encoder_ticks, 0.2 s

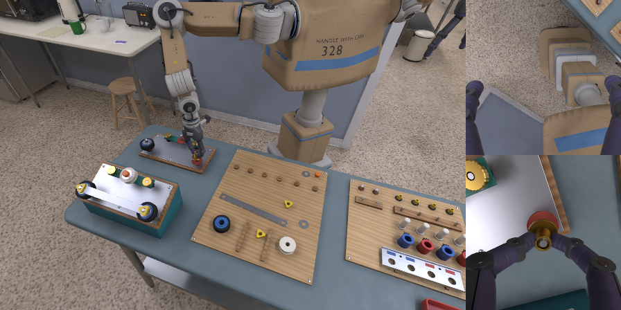R joints 79 119 -122 116 -49 -12 56, 53 -558 958, 0 0 -100, 91 42 0, 12, tips 0 -15 145, 0 13 146. L joints 149 27 -104 115 -81 53 -94, 282 200 1341, 0 0 -100, 0 -100 0, 126, tips 0 75 146, 0 -74 147. Torso joints 674. Base. Camera 753 -684 1653, -65 26 -71, 37 93 0
2951,3403,657,3368,1487,1912,2685,12,0,-15,145,0,13,146,3740,2361,864,3361,1127,2646,975,126,0,75,146,0,-74,147,674,0,0,2048

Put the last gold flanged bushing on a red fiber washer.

2956,3397,637,3359,1502,1910,2679,1,0,-4,141,0,-3,139,3740,2361,864,3362,1127,2646,975,126,0,75,146,0,-74,147,674,0,0,2048
